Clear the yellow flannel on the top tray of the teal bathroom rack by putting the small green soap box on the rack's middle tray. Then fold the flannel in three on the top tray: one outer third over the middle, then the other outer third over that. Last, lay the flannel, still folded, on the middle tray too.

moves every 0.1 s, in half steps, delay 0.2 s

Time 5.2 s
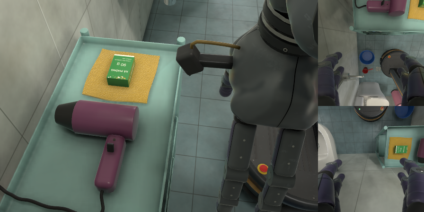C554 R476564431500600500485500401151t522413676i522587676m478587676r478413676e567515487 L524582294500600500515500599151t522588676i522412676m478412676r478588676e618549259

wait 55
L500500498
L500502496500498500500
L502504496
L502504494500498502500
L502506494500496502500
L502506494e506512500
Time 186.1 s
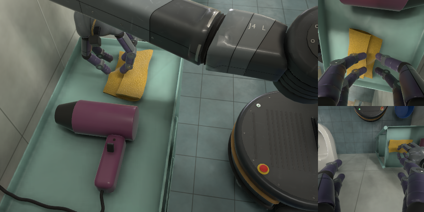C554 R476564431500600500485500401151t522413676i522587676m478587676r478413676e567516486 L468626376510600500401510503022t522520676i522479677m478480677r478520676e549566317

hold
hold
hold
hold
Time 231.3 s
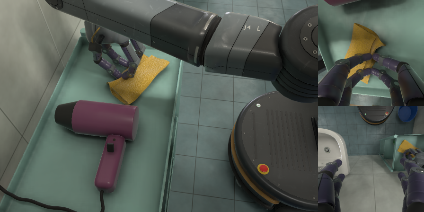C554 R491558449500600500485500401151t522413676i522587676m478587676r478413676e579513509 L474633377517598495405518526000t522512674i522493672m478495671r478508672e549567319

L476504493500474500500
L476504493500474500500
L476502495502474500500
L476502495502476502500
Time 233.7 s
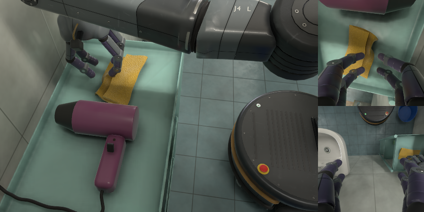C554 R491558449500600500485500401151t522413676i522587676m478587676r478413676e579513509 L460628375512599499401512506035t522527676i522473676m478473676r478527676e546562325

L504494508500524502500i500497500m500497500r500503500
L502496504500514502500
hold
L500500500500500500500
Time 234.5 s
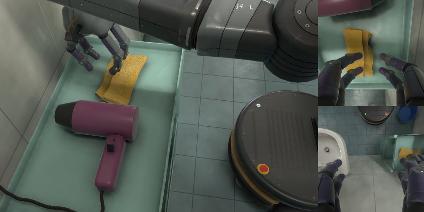C554 R491558449500600500485500401151t522413676i522587676m478587676r478413676e579513509 L461627377508600498404509527044t522532676i522468676m478468676r478532676e546562324

hold
hold
hold
hold
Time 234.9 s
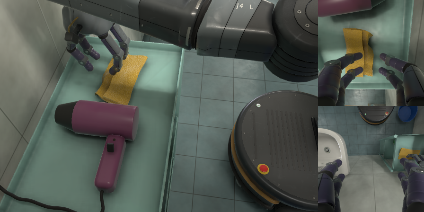C554 R491558449500600500485500401151t522413676i522587676m478587676r478413676e579513509 L461627377508600498404509527044t522532676i522468676m478468676r478532676e546562324

hold
hold
hold
hold
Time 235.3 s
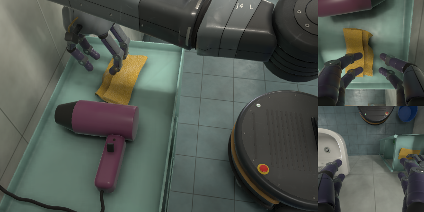C554 R491558449500600500485500401151t522413676i522587676m478587676r478413676e579513509 L461627377508600498404509527044t522532676i522468676m478468676r478532676e546562324

hold
hold
hold
hold
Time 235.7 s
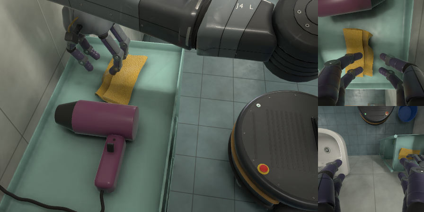C554 R491558449500600500485500401151t522413676i522587676m478587676r478413676e579513509 L461627377508600498404509527044t522532676i522468676m478468676r478532676e546562324

hold
hold
hold
hold
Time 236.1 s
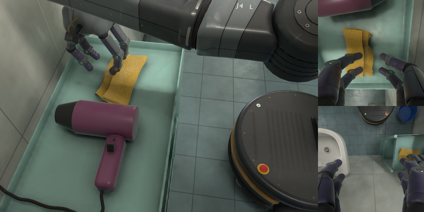C554 R491558449500600500485500401151t522413676i522587676m478587676r478413676e579513509 L461627377508600498404509527044t522532676i522468676m478468676r478532676e546562324

hold
hold
hold
hold
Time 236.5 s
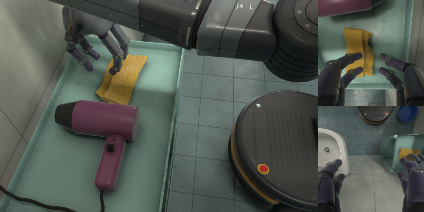C554 R491558449500600500485500401151t522413676i522587676m478587676r478413676e579513509 L461627377508600498404509527044t522532676i522468676m478468676r478532676e546562324

hold
hold
hold
hold
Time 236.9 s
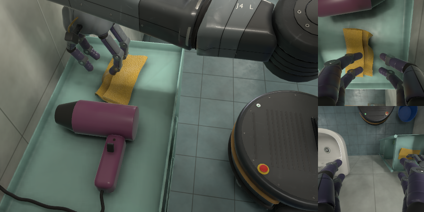C554 R491558449500600500485500401151t522413676i522587676m478587676r478413676e579513509 L461627377508600498404509527044t522532676i522468676m478468676r478532676e546562324

L510506492498502500500t500495500i500505500m500505500r500495500
L518512486496504502500
L516520486496502502500t500499500i500502500m500502500r500499500
L512522490496502502500t500495498i500508498m500508498r500493498
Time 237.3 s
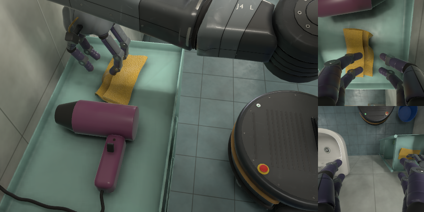C554 R491558449500600500485500401151t522413676i522587676m478587676r478413676e579513509 L462627377508600497404509528043t522531676i522469676m478469676r478531676e547563323

L506520496t500499500i500501500m500501500r500499500
L502516500t500499500
L500514502
L500510500
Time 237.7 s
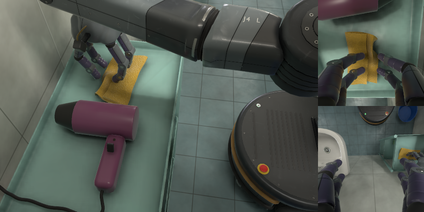C554 R491558449500600500485500401151t522413676i522587676m478587676r478413676e579513509 L464631374506600494405508529031t522525675i522475675m478476675r478525675e548565319

hold
Lm500498500
hold
Lm500497501
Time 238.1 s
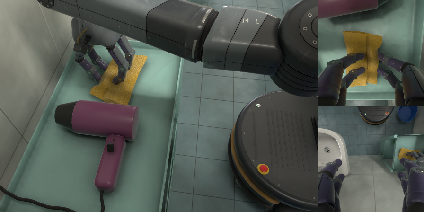C554 R491558449500600500485500401151t522413676i522587676m478587676r478413676e579513509 L464633374507600494405508529033t522527676i522474676m478475676r478527676e548565320

Li500498500
Li500499500m500498501
L504506500500500498500t500495499i500508498m500506499r500492498
L506506498t500488496i500517494m500515495r500483494
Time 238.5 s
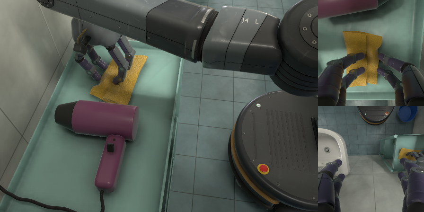C554 R491558449500600500485500401151t522413676i522587676m478587676r478413676e579513509 L464633374507600494405508529033t522527676i522474676m478474675r478527676e548565320

L506504498498500498500t500481493i500528489m500526490r500472489
L506504498498500498500t500479491i500530487m500530487r500470487
L506502500500500496500t500484494m500523490
L506502498500498496500t500485495i500519492r500483493
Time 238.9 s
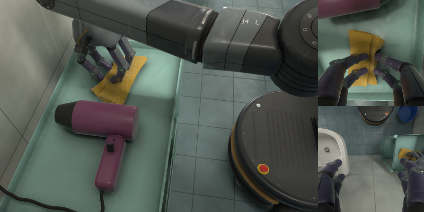C554 R491558449500600500485500401151t522413676i522587676m478587676r478413676e579514509 L465633374508599494405510529007t522515672i522488671m478486671r478513671e548565320

L506500498498498496500t500484494i500520491m500518492r500482492
L506500498498500496500t500484493i500521490m500519491r500481491
L506502498498500494500t500483492i500522489m500521490r500480490
L504502498498500492500t500482492i500523489
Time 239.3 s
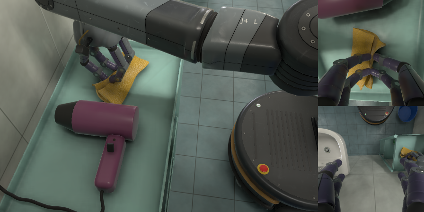C554 R491558449500600500485500401151t522413676i522587676m478587676r478413676e579513509 L466633374511599493405512528001t522512673i522492671m478492670r478506670e548565320

L504502498498500494500
L506502500498500494500m500522489r500479489
Lt500481491i500524488r500478489
L502502500
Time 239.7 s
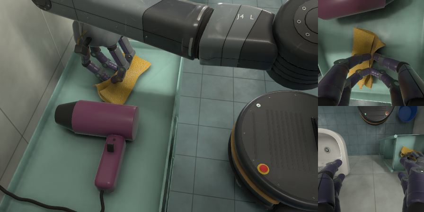C554 R491558449500600500485500401151t522413676i522587676m478587676r478413676e579513509 L467633373515598492406517528001t522512673i522492672m478493671r478507671e547565323

L502502498m500523488
Li500525487r500477488
Lt500480491
hold
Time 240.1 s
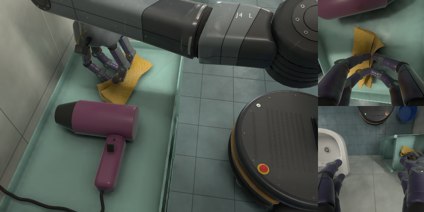C554 R491558449500600500485500401151t522413676i522587676m478587676r478413676e579513509 L468633373517598491406519528001t522512674i522492672m478493672r478506672e547565323

Lt500480490m500524487
Lt500480490i500526486r500476487
hold
hold
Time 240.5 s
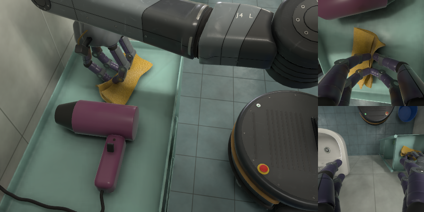C554 R491558449500600500485500401151t522413676i522587676m478587676r478413676e579513509 L468633373517598491406519528000t522512674i522492672m478493672r478506672e547565323

hold
Lt500479490
hold
hold
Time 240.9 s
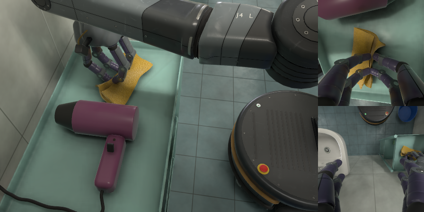C554 R491558449500600500485500401151t522413676i522587676m478587676r478413676e579513509 L468633373517598491406519528000t522512674i522492672m478493672r478506672e547565323

Li500527486
Lm500525487
hold
Lm500525486
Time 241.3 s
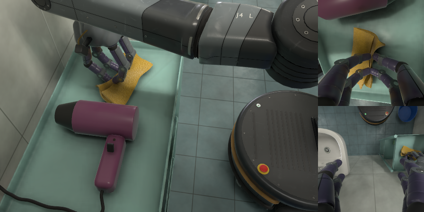C554 R491558449500600500485500401151t522413676i522587676m478587676r478413676e579513509 L468633373517598491406519528000t522511675i522492673m478493672r478506672e547565323

L500502500m500525486r500475486
L500498500500500502500
L502492498500500504500
L502490498502502506500
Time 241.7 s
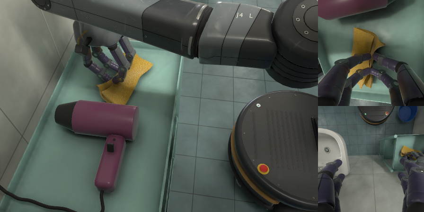C554 R491558449500600500485500401151t522413676i522587676m478587676r478413676e579513509 L468633373517598491406519528000t522512675i522492673m478493673r478506672e547565323

L502488500504502508500
L502488500504502508500t500478489i500527485
L502488500504504508500
L502488498504504508500
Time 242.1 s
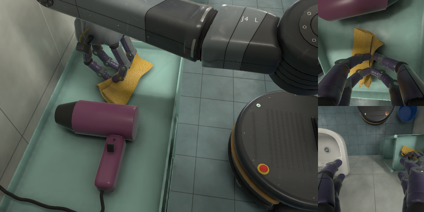C554 R491558449500600500485500401151t522413676i522587676m478587676r478413676e579514509 L468631373513599493405514529000t522512675i522492673m478493673r478506672e548565319

L504490498504504508500
L502494498
L500498500502500500500
hold
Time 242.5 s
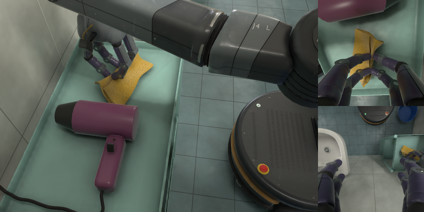C554 R491558449500600500485500401151t522413676i522587676m478587676r478413676e579513509 L468629373506600495406507532000t522512675i522492673m478493673r478506672e550565314

Lm500526486
hold
L502498500
hold
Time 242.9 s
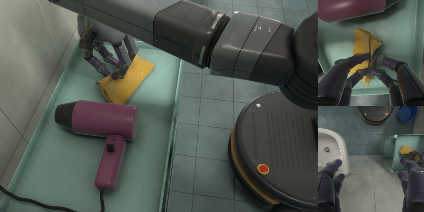C554 R491558449500600500485500401151t522413676i522587676m478587676r478413676e579513509 L468629373506600496406507533000t522511675i522492673m478493673r478506672e550565313

Li500528485
hold
hold
hold
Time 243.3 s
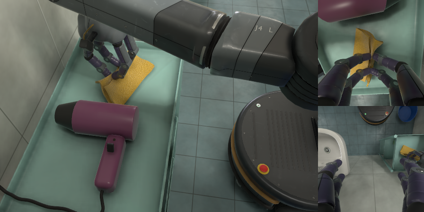C554 R491558449500600500485500401151t522413676i522587676m478587676r478413676e579513509 L469628373506600496406507533000t522511675i522492673m478493673r478506672e550565313

hold
L500500500
hold
hold
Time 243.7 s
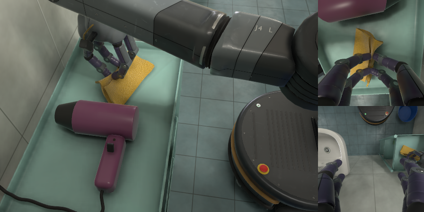C554 R491558449500600500485500401151t522413676i522587676m478587676r478413676e579513509 L469628373506600496406507532000t522511675i522492673m478493673r478506672e550565313

hold
hold
hold
hold
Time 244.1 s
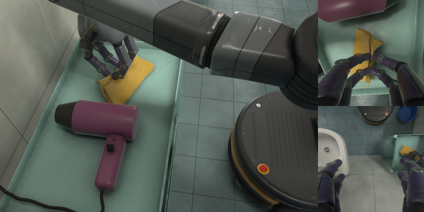C554 R491558449500600500485500401151t522413676i522587676m478587676r478413676e579513509 L468629373506600496406507532000t522511675i522492673m478493673r478506672e550565313

hold
hold
hold
hold
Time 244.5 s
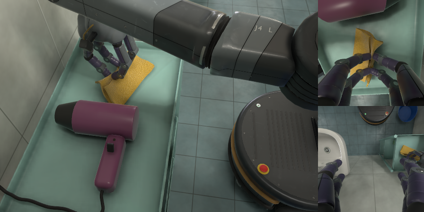C554 R491558449500600500485500401151t522413676i522587676m478587676r478413676e579513509 L468629373506600496406507532000t522511675i522492673m478493673r478506672e550565313

hold
hold
hold
hold
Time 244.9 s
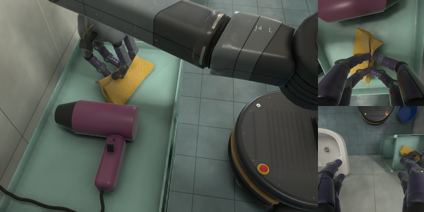C554 R491558449500600500485500401151t522413676i522587676m478587676r478413676e579513509 L468629373506600496406507532000t522511675i522492673m478493673r478506672e550565313

hold
hold
hold
hold
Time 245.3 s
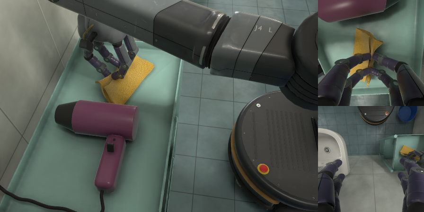C554 R491558449500600500485500401151t522413676i522587676m478587676r478413676e579513509 L468629373506600496406507532000t522511675i522492673m478493673r478506672e550565313

hold
hold
hold
hold
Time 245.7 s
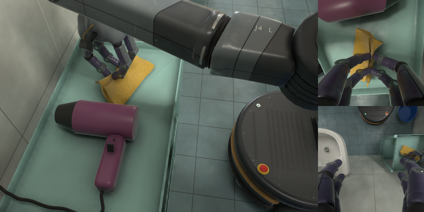C554 R491558449500600500485500401151t522413676i522587676m478587676r478413676e579513509 L468629373506600496406507532000t522511675i522492673m478493673r478506672e550565313

hold
hold
hold
hold
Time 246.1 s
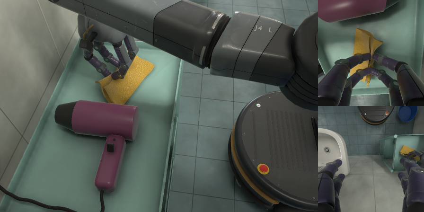C554 R491558449500600500485500401151t522413676i522587676m478587676r478413676e579513509 L468629373506600496406507532000t522511675i522492673m478493673r478506672e550565313

hold
L496502500500490500500
L494506502500482498500
L494506502500480498500
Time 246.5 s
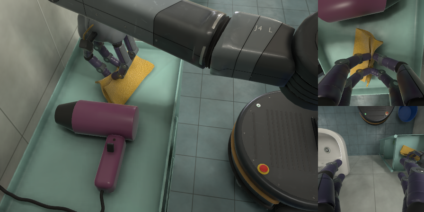C554 R491558449500600500485500401151t522413676i522587676m478587676r478413676e579513509 L468629373506600496406507532000t522511675i522492673m478493673r478506672e550565313

L494506502500478498500
L494506502502478498500
L494506502502478498500
L492506502500478498500
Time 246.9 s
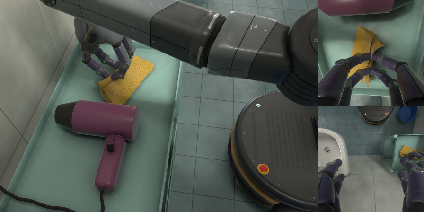C554 R491558449500600500485500401151t522413676i522587676m478587676r478413676e579513509 L467630373508600497402509518000t522511675i522493673m478493673r478506672e550565316

L494506502500480498500
L494506502500484500500
L494506500500490500500t500481490i500524487m500522488r500478488
L494504500502494500500t500485493i500519491m500517492r500483492
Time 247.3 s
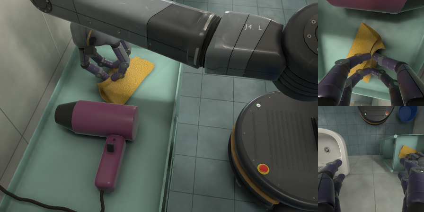C554 R491558449500600500485500401151t522413676i522587676m478587676r478413676e579513509 L466631374510599499401510502000t522511675i522493673m478493673r478506672e549566318

L494502500t500486494i500516493m500514493r500486494
L494502500500500500500t500490496i500511496m500509496r500491497
L494500500t500499499i500499500m500498500r500502501
L494500500t500505500i500491502m500490502r500510502
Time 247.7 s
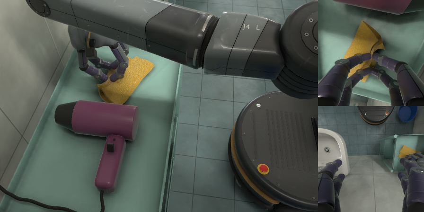C554 R491558449500600500485500401151t522413676i522587676m478587676r478413676e579513509 L464632374511599501401511496000t522512675i522492673m478493673r478507673e549566319

L494500500i500490503m500491503r500510503
L494500500t501509501i500487503m500490502r500511502
L494500500t500505500i500492501
L494500500t500506500i500491500m500493500r500507500
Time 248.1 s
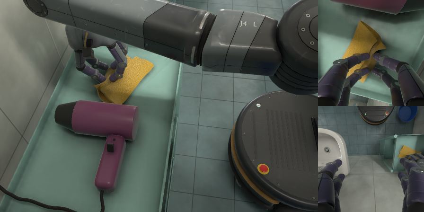C554 R491558449500600500485500401151t522413676i522587676m478587676r478413676e579514509 L463632374511599500401511497010t522516675i522486675m478486675r478514675e548565321

L494500500t500503500i500493500
L494494500500502502500t500504500i500495500m500495500r500505500
L494488502500504502500t500504500i500497500m500495500r500505500
L494484502500504502500i500499500
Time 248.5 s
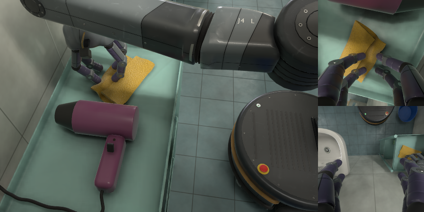C554 R491558449500600500485500401151t522413676i522587676m478587676r478413676e579513509 L462632374511599500401511497028t522523676i522476676m478478676r478522676e547565322

L494484502500506504500r500502500
L496486504500510504500
L502488504500516502500
L504490504500518502500
